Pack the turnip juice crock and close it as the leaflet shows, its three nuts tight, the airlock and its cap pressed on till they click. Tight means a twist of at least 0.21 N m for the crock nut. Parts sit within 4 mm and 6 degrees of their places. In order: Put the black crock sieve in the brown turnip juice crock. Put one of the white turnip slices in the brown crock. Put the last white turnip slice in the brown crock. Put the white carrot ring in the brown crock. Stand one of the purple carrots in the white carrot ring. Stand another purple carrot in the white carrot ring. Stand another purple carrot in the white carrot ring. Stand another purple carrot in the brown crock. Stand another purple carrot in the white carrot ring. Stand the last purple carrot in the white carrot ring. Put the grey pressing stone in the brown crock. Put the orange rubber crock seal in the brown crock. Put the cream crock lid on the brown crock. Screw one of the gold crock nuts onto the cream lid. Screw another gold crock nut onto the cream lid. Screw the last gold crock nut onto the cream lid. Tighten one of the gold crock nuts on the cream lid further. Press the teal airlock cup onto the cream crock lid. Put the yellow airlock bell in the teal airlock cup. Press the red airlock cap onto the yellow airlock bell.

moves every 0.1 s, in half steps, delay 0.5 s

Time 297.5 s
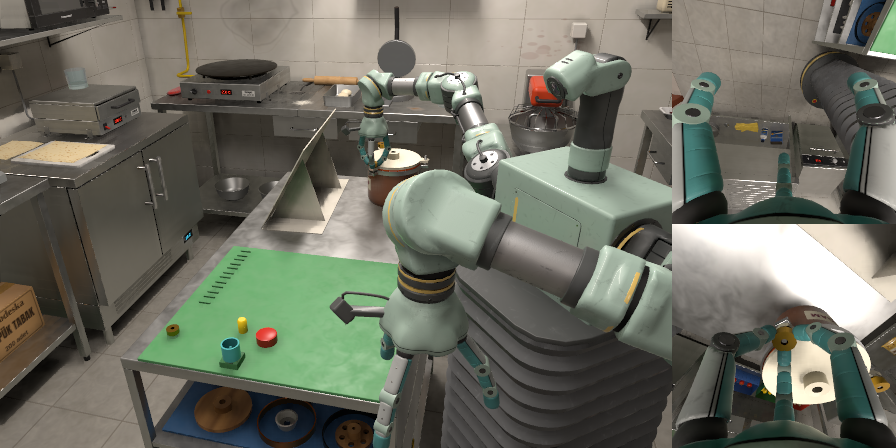C527 R526651649500600500530500595022t500481646i517510646m485509646e581587605 L522615369500600500461500592142t500582647i571459647m429459647e585574342

R504494498500640500500e500514503
R503494500500640500500
R503496500500640500500
R503496500500622500500
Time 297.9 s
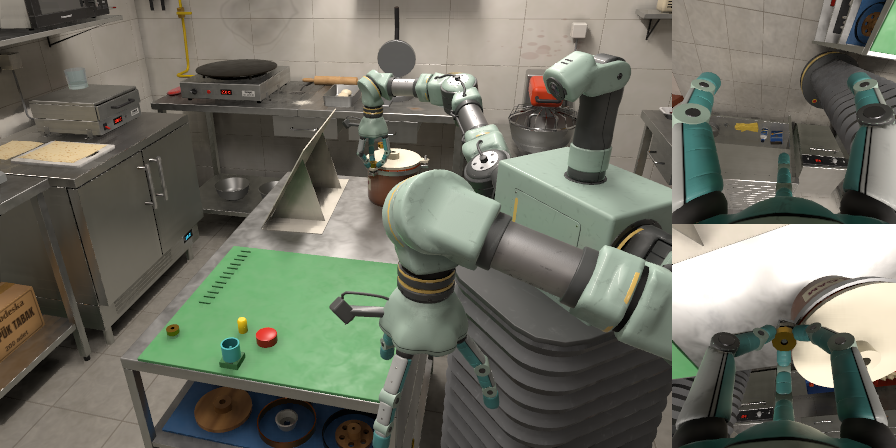C527 R526651649500600500588500547022t500481646i517510646m484509646e581589606 L522615369500600500461500592142t500582647i571459647m429459647e585574342

R503496500502590501500
R503496500500560500500
R503496500500542500500
R503496500500536500500e496510502
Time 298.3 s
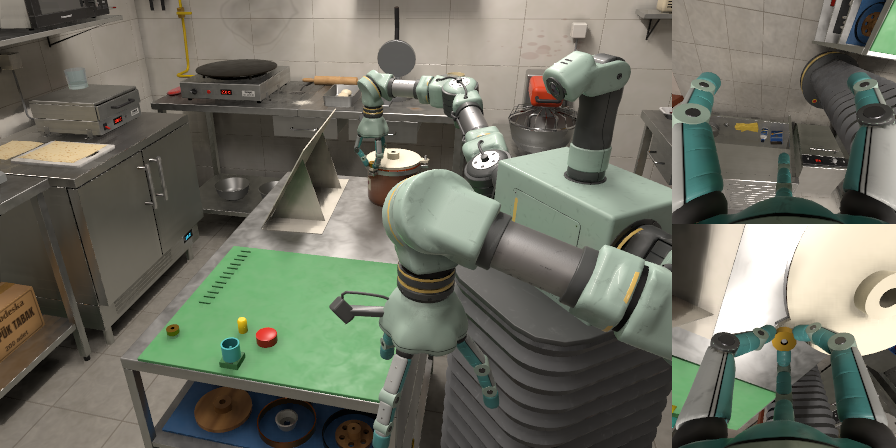C527 R525651649500600500596500471022t500481646i517510646m484509646e582591606 L522615369500600500461500592142t500582647i571459647m429459647e585574342

R504496498500534500500i469480476
R504496498500534500500
R504494498500534500500
R504494498500534500500
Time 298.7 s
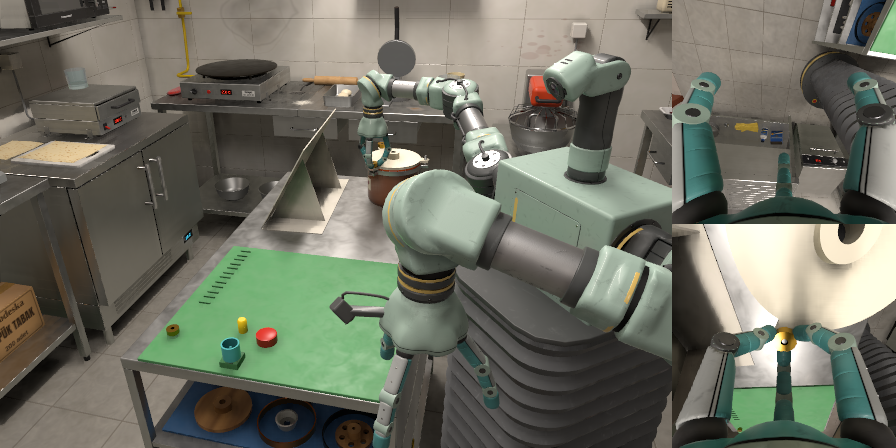C527 R525651650500600501564500423022t500482646i517510646m484509646e582592606 L522615369500600500461500592142t500582647i571459647m429459647e585574342

R504494498500534500500
R506494499500534500500
R506494499500534500500
R504494498500534500500
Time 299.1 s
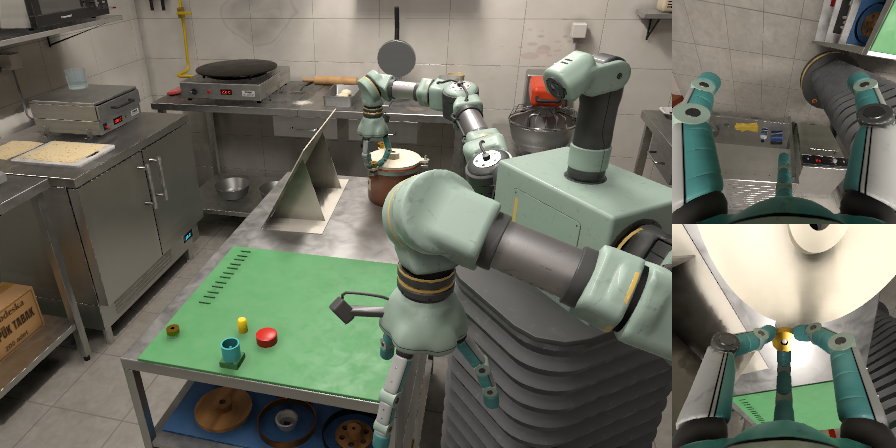C527 R525651650500600500547500412022t500482646i517510646m484509646e582593607 L522615369500600500461500592142t500582647i571459647m429459647e585574342

R504496498502534501500
R504496498502534501500
R503494500500534500500
R503494500500534500500
